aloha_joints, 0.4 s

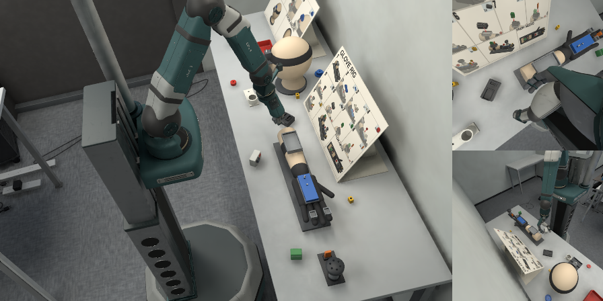R joints -25 32 129 11 96, 420 206 179, -10 62 -78, 35 -71 -61, 54, tips 15 12 124, 23 81 125, 6 82 125. Torso joints 758. Base. Camera 208 -919 1383, 1 63 -78, 98 -18 -13
[-0.442, 0.550, 2.257, 0.188, 1.669, 0.56, 0.015, 0.012, 0.124, 0.023, 0.081, 0.125, 0.006, 0.082, 0.125, 0.758, 0.000, 0.000, 0.000]

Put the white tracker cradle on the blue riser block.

[-0.660, 0.683, 2.229, -0.213, 1.276, 0.56, 0.015, 0.012, 0.124, 0.023, 0.081, 0.125, 0.006, 0.082, 0.125, 0.758, 0.000, 0.000, 0.000]
